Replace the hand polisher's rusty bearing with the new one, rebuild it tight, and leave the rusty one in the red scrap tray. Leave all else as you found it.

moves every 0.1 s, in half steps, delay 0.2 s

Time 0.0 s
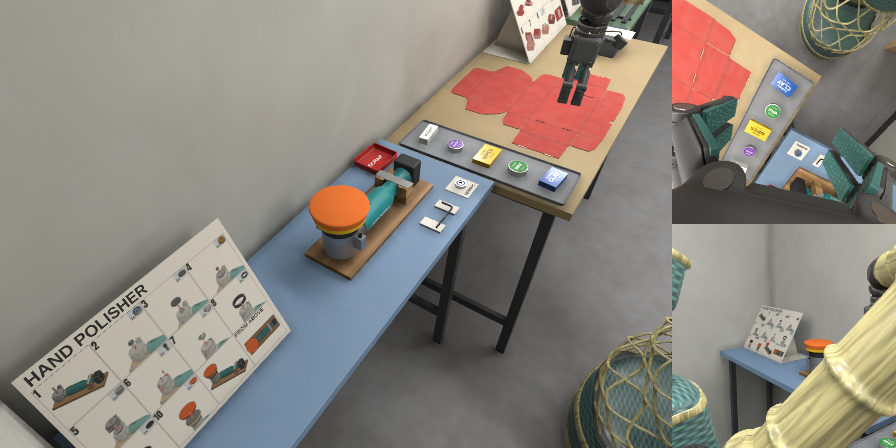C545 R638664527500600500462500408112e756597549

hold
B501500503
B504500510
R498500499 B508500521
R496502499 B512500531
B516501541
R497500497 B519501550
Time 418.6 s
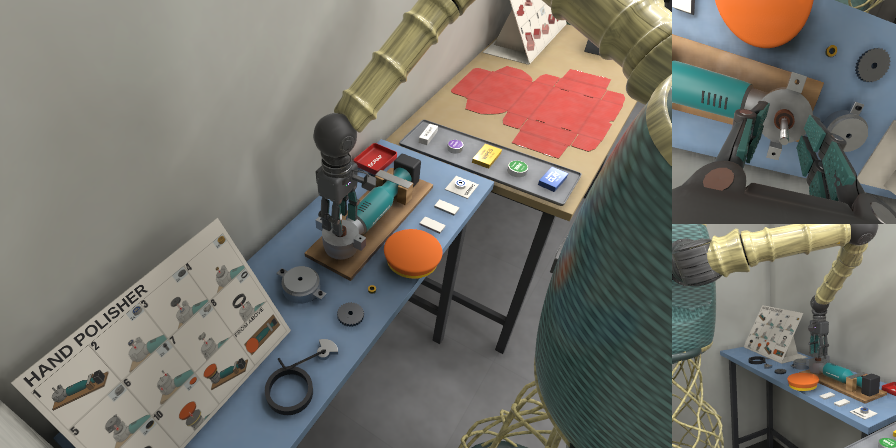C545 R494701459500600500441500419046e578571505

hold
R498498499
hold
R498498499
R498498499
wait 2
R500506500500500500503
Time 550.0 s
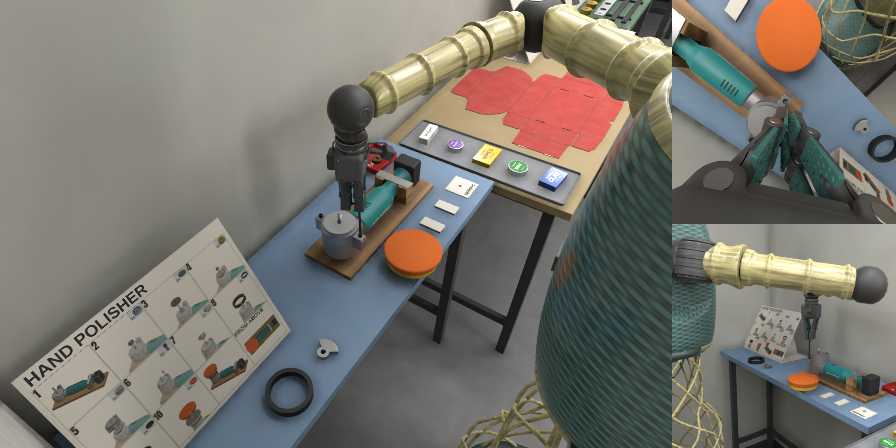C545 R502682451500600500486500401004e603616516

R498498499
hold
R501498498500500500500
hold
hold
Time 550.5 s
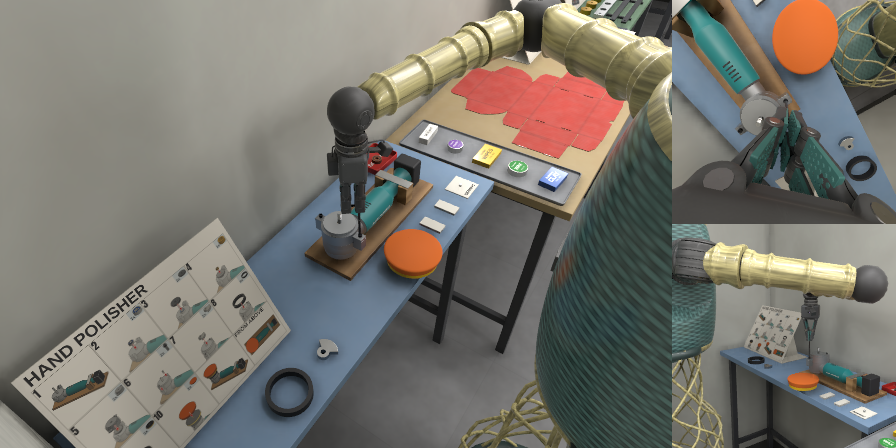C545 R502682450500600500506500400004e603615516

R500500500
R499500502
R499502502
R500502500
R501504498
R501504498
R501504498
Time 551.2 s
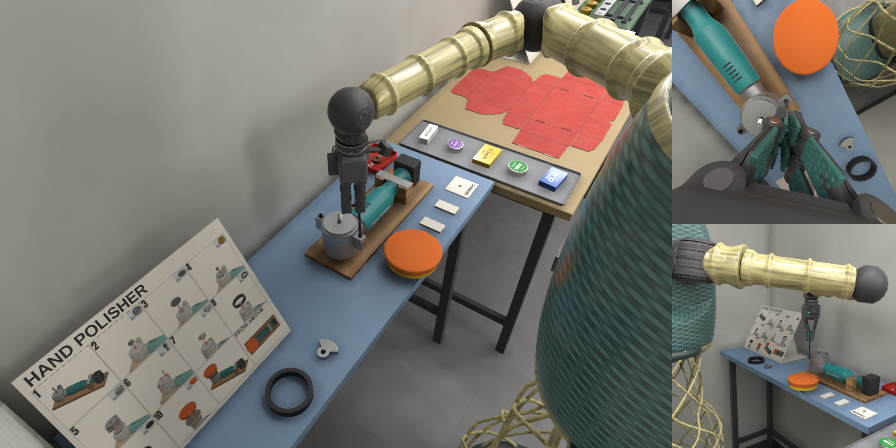C545 R502682451500600500506500400004e603615516

R500504500
R500504500
R500504500
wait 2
R499504502500516500500
R501504504500538500500
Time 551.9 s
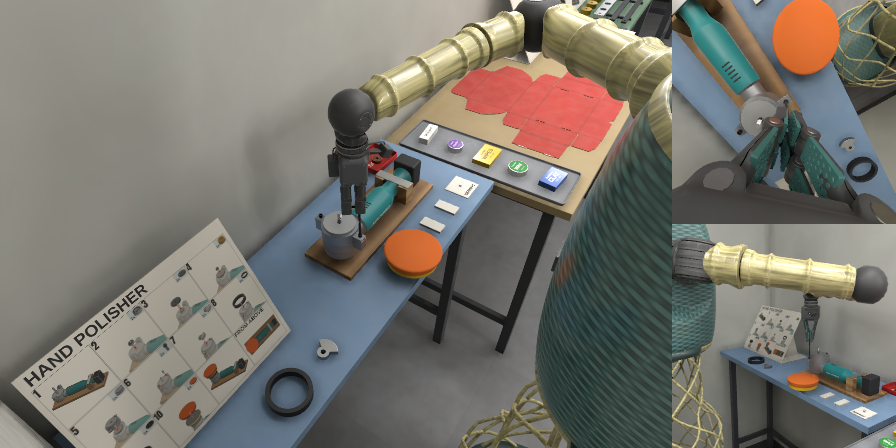C545 R502683451500600500506500400004e603616516

R502504507500560500500e506512500
R504504508500574500500e509516499
R506504508500582500500e511514499
R506504508501584498500e510512501
R506504508501584498500e510512501
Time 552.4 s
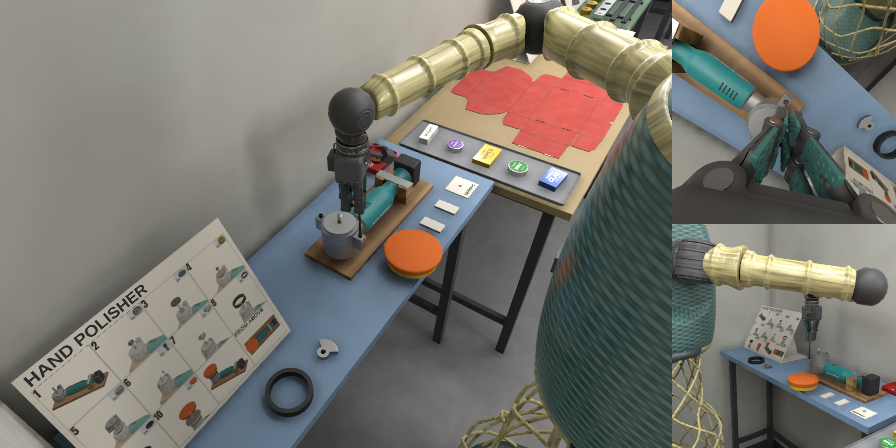C545 R502683452500600500467500406004e604617516

R506504506501584498500e510510501
R509504505500586500500e513510500
R510504503500586500500e515512500
R510504501500584500500e513512500
R511504499500584500500e511514499
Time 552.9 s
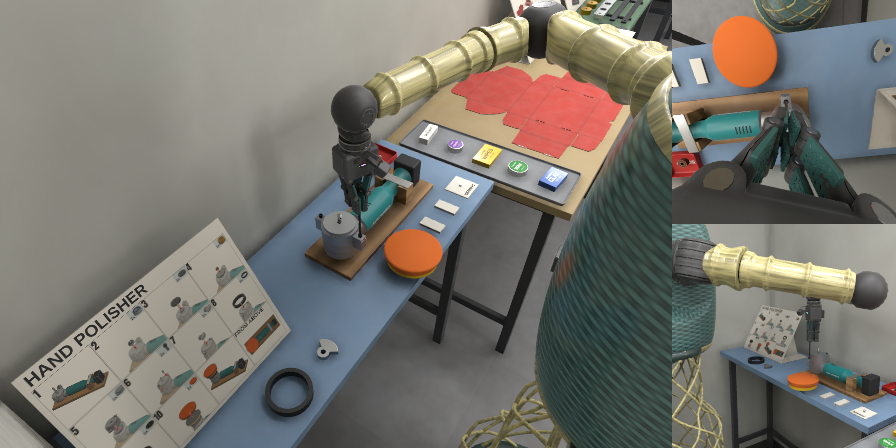C545 R504683454500600500410500457004e607620516

R511504497500584500500e511514499
R509504497498584499500e511514499
R510504495498584499500e509512499
R511504493498584499500e509514499
R509502490500584500500e507514498
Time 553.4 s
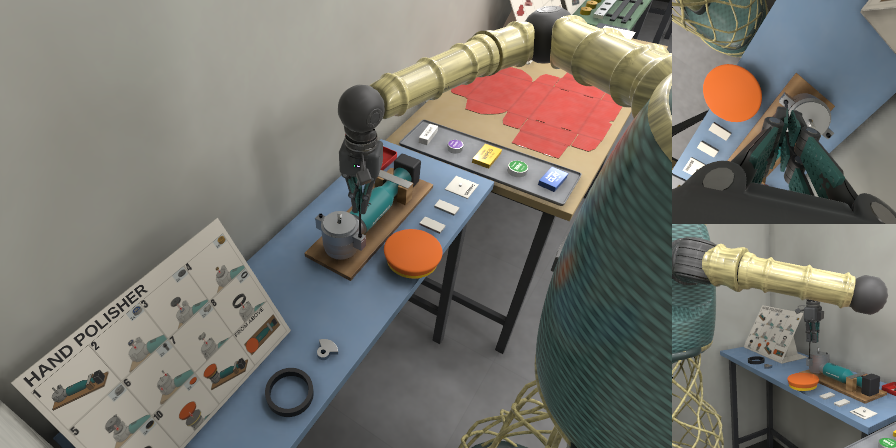C545 R507683454500600500403500525004e610623516

R507502490498586499500e503516497
R505502489498586499500e501514498
R504502489498584499500e499516497
R502502488500582500500e499516496
R502500488500582500500e499516496
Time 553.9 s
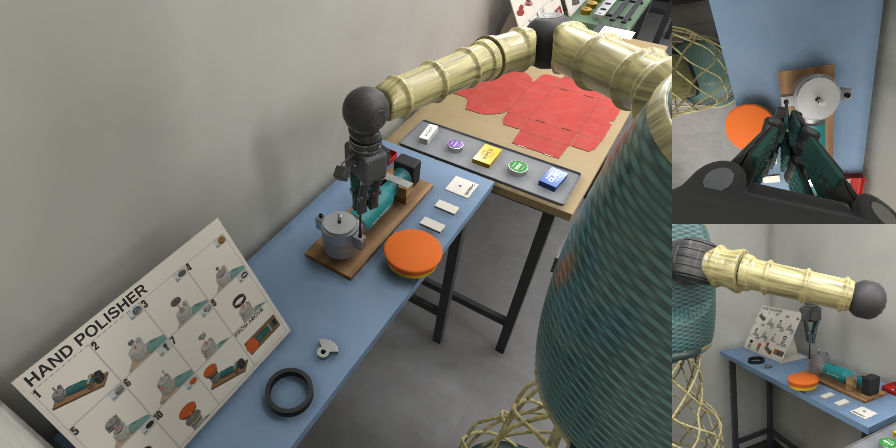C545 R509683453500600500450500586004e611626515

R499500489500584500500e497516495
R499502491498582499500e497516495
R498502493498566499500e497512497
R500502494500546500500e497510497
R499502496500526500500
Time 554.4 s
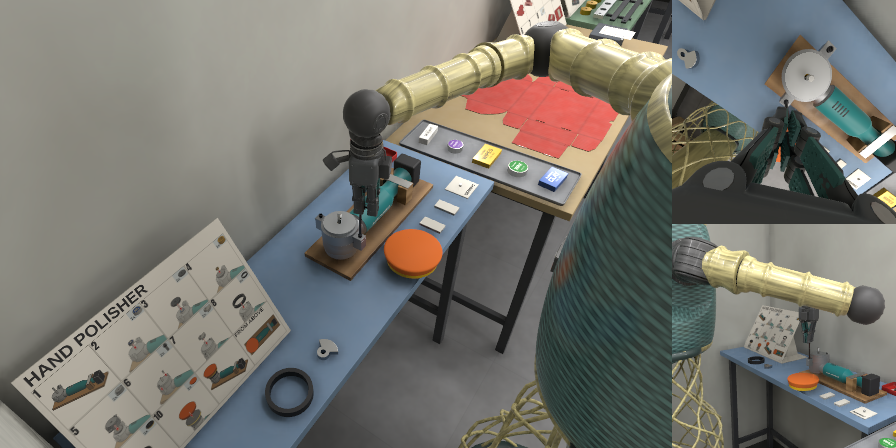C545 R509683450500600500532500595004e610630514

R501502498
hold
hold
R499502497501510498500
R497502497501522498500
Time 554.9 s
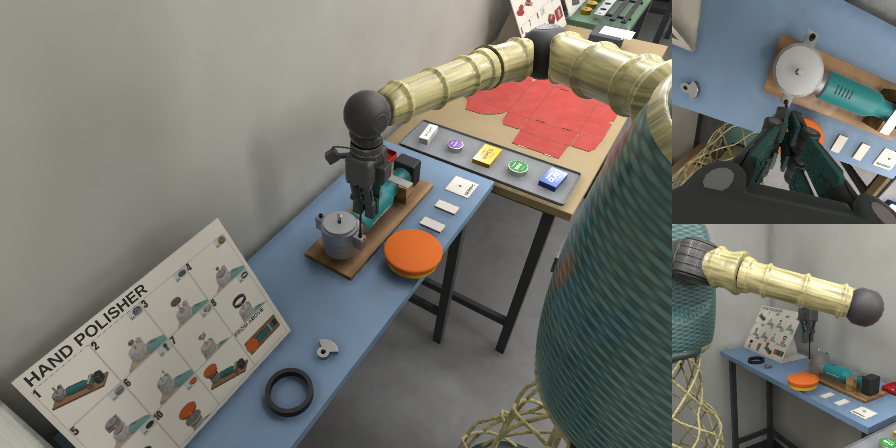C545 R509683449499600499553501585004e611631514

R497502495501536498500
R495502494500546500500e495514496
R495502494500550500500e495516494
R495502496500552500500e495514494
R495502496500552500500e495512496
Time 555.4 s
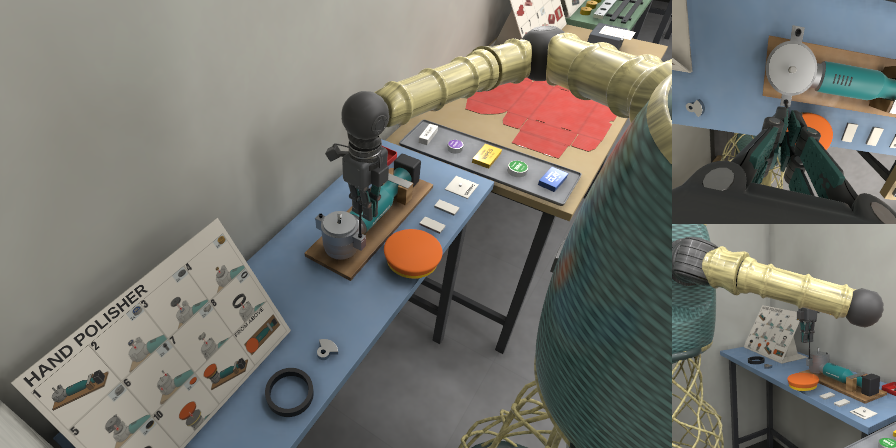C545 R508683448500600500572500569004e609633513

R495502496500550500500e495512496
R496502499500540500500e495510496
R496502499498530499500
R498502499500516500500
hold
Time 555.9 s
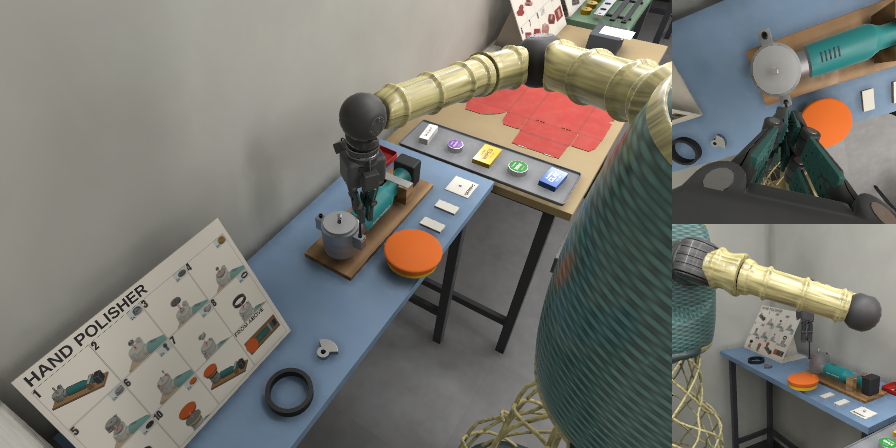C545 R507683447500600500595500530004e608636512

R500502500501500498500
hold
hold
R499502497500510500500
R499502497500520500500
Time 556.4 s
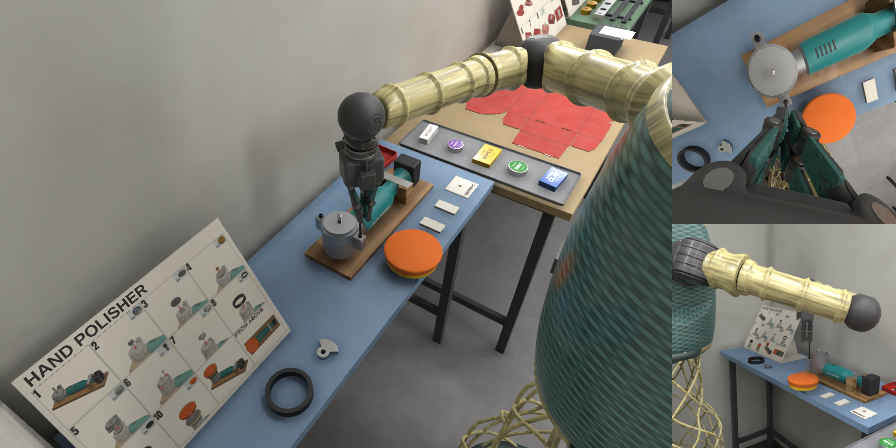C545 R507683447500600499597500523004e608636512

R496502499500532500500
R494502498500542500500e495512494
R494502498501548498500e494516494
R494502500501548498500e494514494
R494502500500548500500e497512495
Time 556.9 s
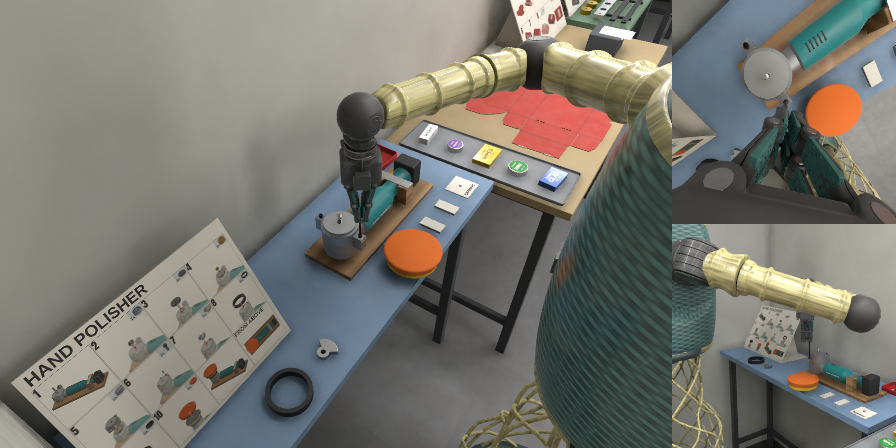C545 R506683447500600499600500500004e607637512

R496502501500548500500e499510496
R496502501500540500500e499508497
R497502501500528500500e499506497
R497502501500516500500
hold
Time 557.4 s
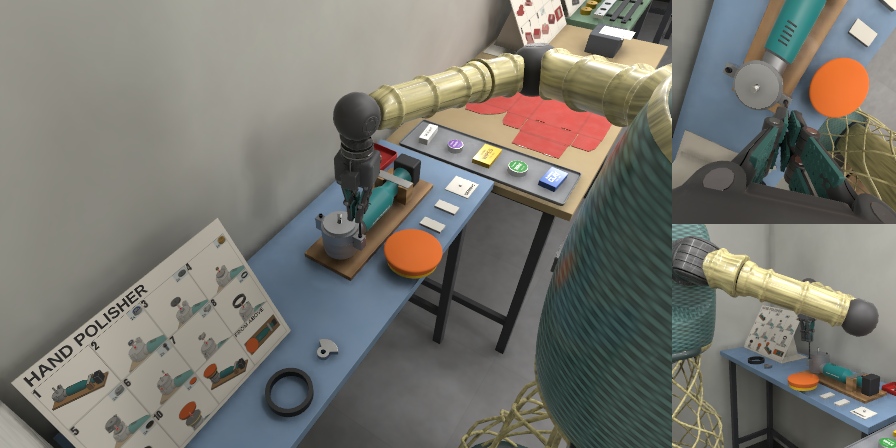C545 R504683448500600499591500458004e606640511

hold
hold
R501498498
R501492498
R501488498
R501484498501496498500
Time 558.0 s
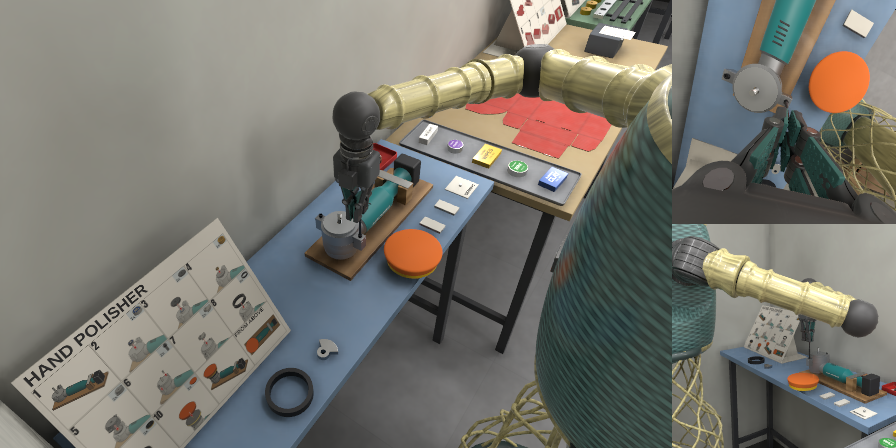C545 R504683448500600499588500452004e606641511

R503480497503478499500
R506478495503454499500
R509490497500428500500e505484506
R511500499500408500500e511488505
R512502502500400500500e512484508
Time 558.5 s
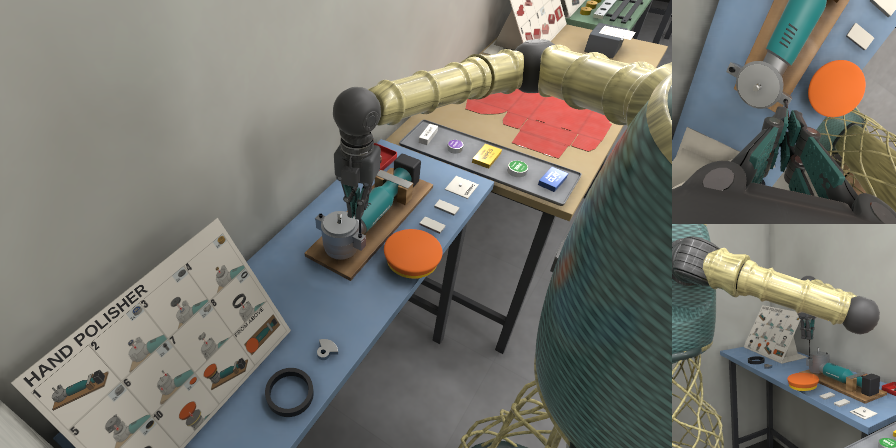C545 R505680447500600500595500468004e605637511

R512500502500398500500e512480508
R511500504498396499500e512480508
R508498507500396500500e512480508
R508500509500398500500e512482508
R507500511500398500500e512480508
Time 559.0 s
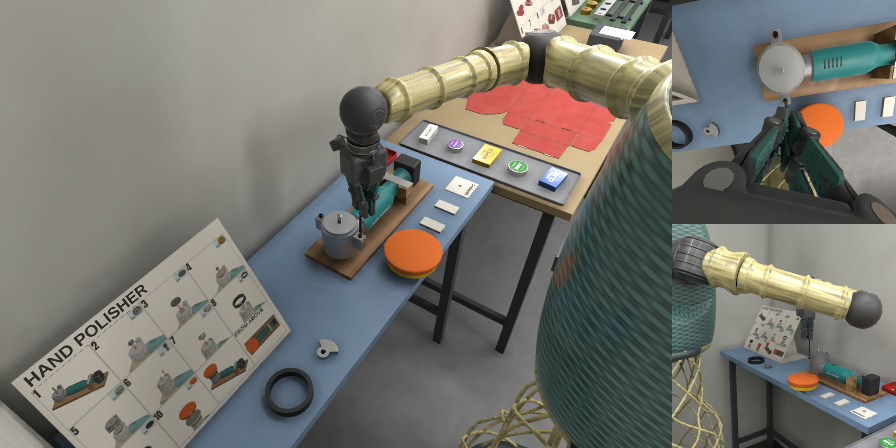C545 R508680448500600500583500556004e608633513

R505500510500398500500e510482507
R501500509500400500500e508482507
R499502510500402500500e505484504
R496500511500402500500e505484504
R495498511498402499500e501484504
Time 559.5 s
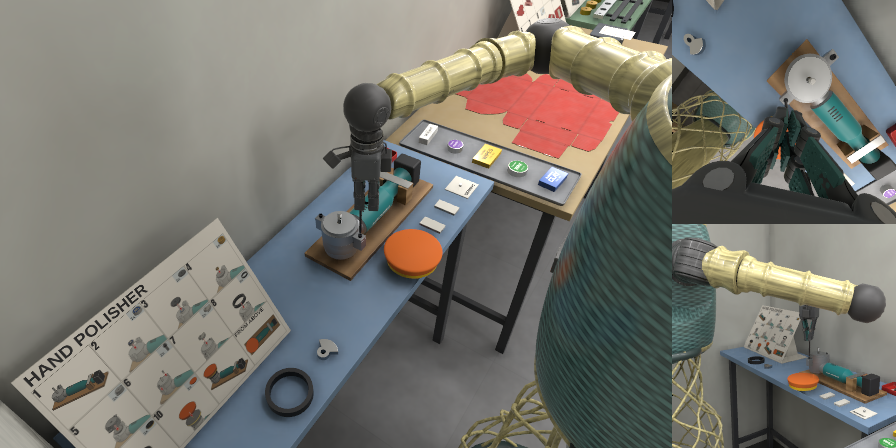C545 R509681451500600500502500600004e611628515

R493498508500402500500e499486504
R491498508500402500500e497486503
R489498507500400500500e495484503
R488500505500398500500e493486502
R487500502499396502500e489488501
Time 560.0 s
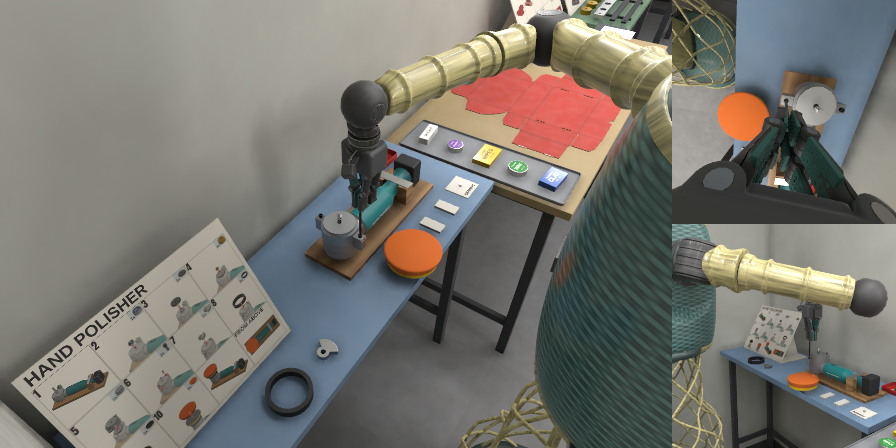C545 R508681454500600500422500563004e611624516

R485498500499396502500e489488501
R488498498500396500500e487488500
R489498496500398500500e485486500
R490500493500398500500e485490500
R490500491500396500500e486490498
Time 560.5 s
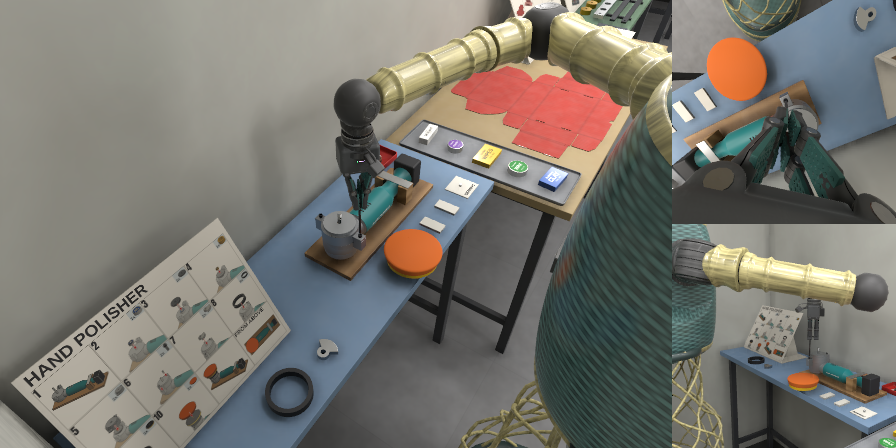C545 R505681454500600499404500471004e608620516

R491502489500396500500e486490498
R493504487499394502500e488490498
R498506487499406502500e492494500
R499504491502428501500e494494500
R500502494500456500500
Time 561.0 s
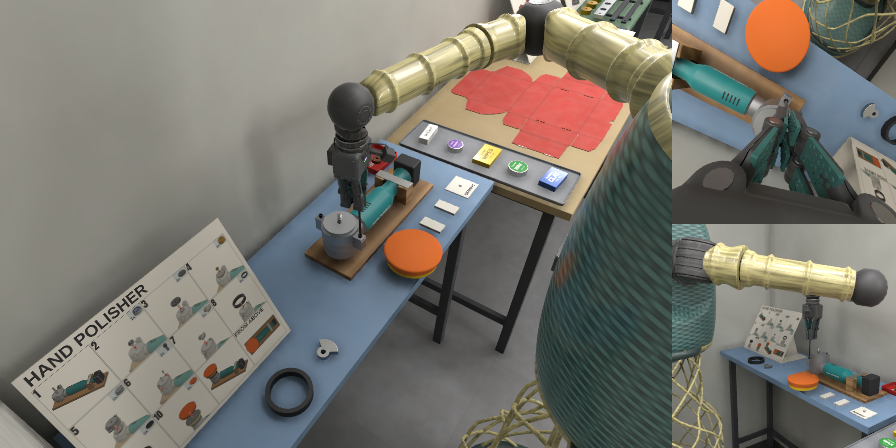C545 R502681452500600499470499405004e604618516

R499500496500482500500
R501500498500496500500
R500500500
hold
hold
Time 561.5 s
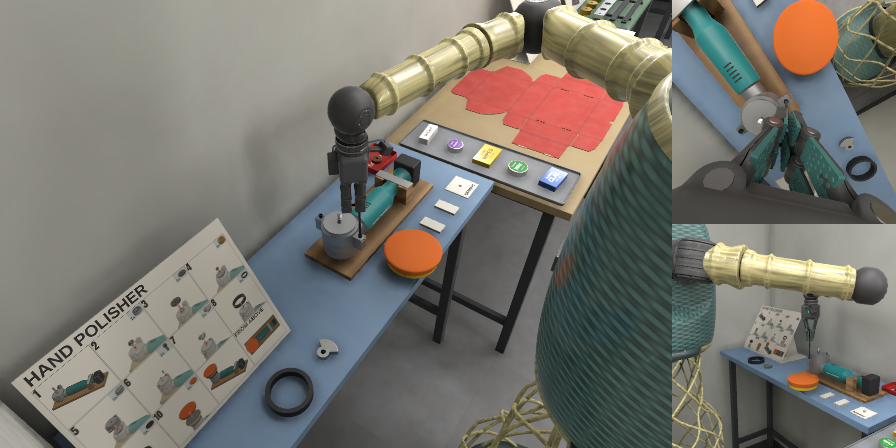C545 R502682451500600500506500400004e603617516

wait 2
R499500497
R499502497
hold
R501504498
R501506498
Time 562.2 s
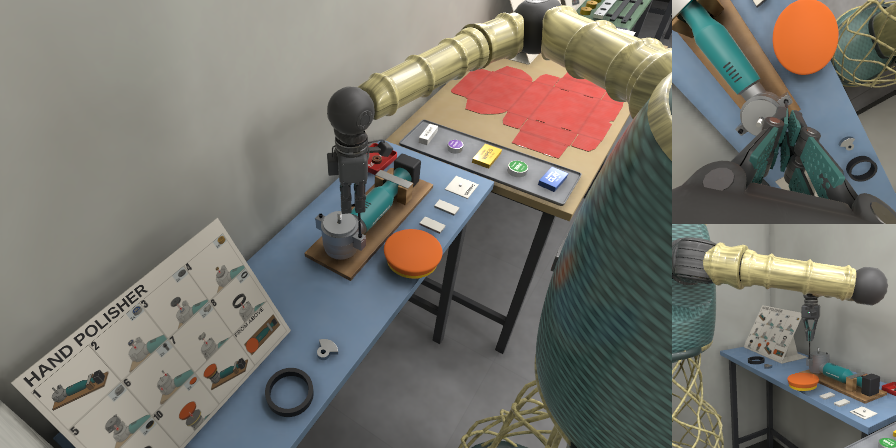C545 R502682451500600500506500400004e603617515

R501506498
R500506500
R500506500
R500506500
hold
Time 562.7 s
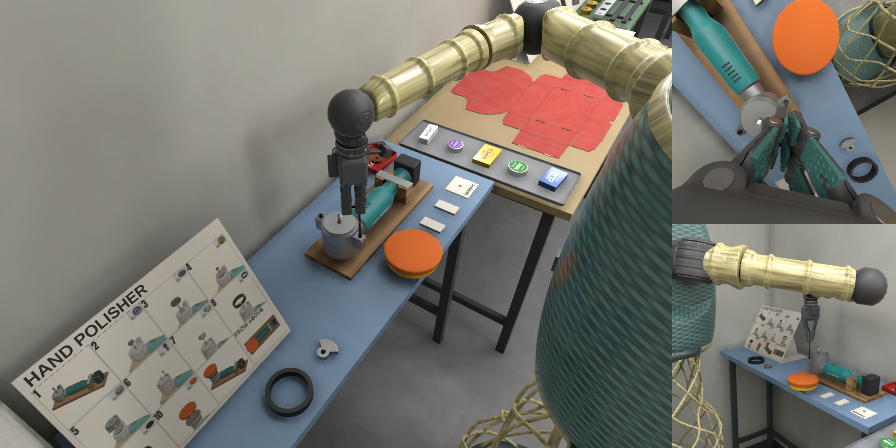C545 R502683451500600500506500400004e603617515

hold
R500504500500508500500
R501504503500520500500
R501504504500534500500e506510500
R503502505500544500500e506512500
R503502505500548500500e506508500
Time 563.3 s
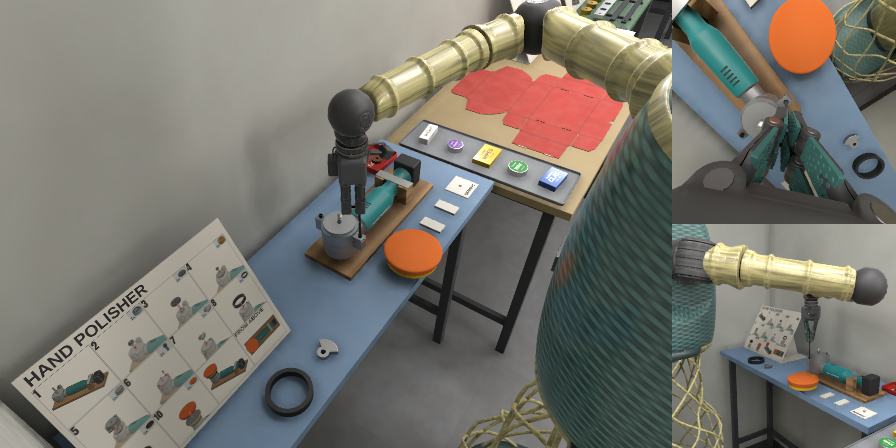C545 R502683451500600500496500400004e603617515

R501502504500548500500e504506499
R501502504501550498500e502506501
R501502504499548497500e504508501
R501502504498540499500
R501502503500530500500
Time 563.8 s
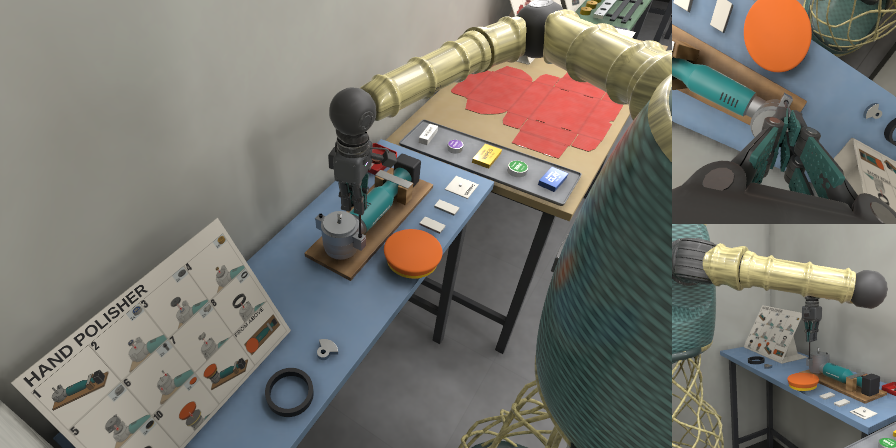C545 R503683452500600500456500410004e605619516

R499502502500518500500
hold
R498502499498506499500
hold
hold
R500502500500506500500
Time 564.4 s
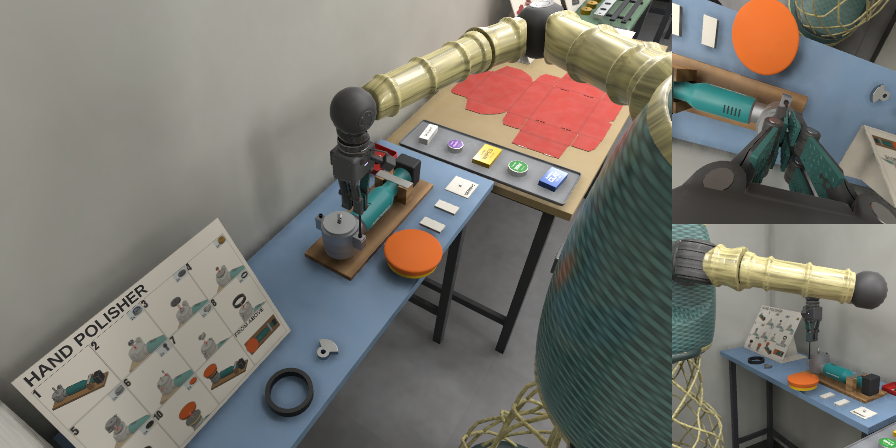C545 R503683453500600500442500418004e605619516

R500502500500510500500
R499502502498514499500
R499502502498516499500
R499502502498516499500
R500502500498512499500
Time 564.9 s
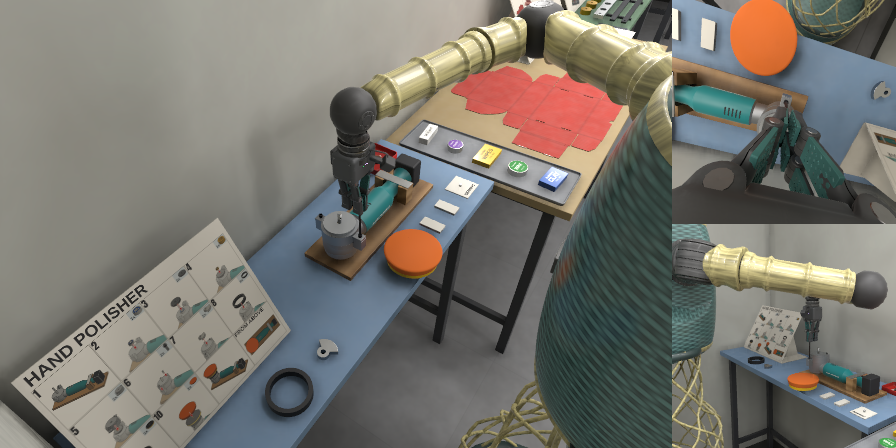C545 R503683453500600500439500421004e605619516

R500502500
R500502500500506500500
hold
hold
R500502500498508499500
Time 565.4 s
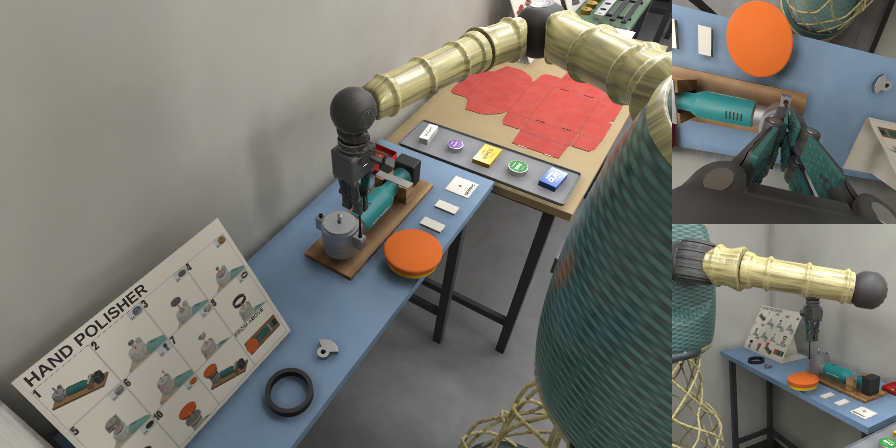C545 R503683453500600500434500425004e605619516

R500502500498510499500
R500502500498514499500
R501502503498518499500
R501502503498516499500e504510499
R500502500498512499500
